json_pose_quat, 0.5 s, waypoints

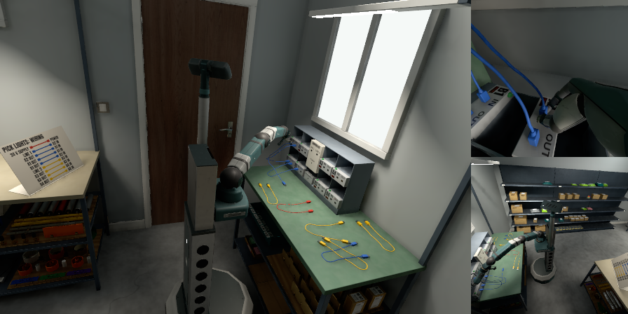R 724 559 231, 78 -2 -62, 6 100 5, 3, tips 19 33 124, 17 57 124, 6 44 64. Base. Camera -329 -1076 918, 31 85 -41, 95 -30 10
{"arm": {"position": [0.724, 0.559, 0.231], "rotation": [0.434, 0.040, 0.900, 0.009], "gripper": 0.003, "thumb": [0.019, 0.033, 0.124], "index": [0.017, 0.057, 0.124], "middle": [0.006, 0.044, 0.064]}, "base": [0.000, 0.000, 0.000]}

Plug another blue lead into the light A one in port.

{"arm": {"position": [0.721, 0.558, 0.231], "rotation": [0.439, 0.040, 0.898, 0.011], "gripper": 0.000, "thumb": [0.020, 0.071, 0.105], "index": [0.023, 0.024, 0.105]}, "base": [0.000, 0.000, -0.001]}
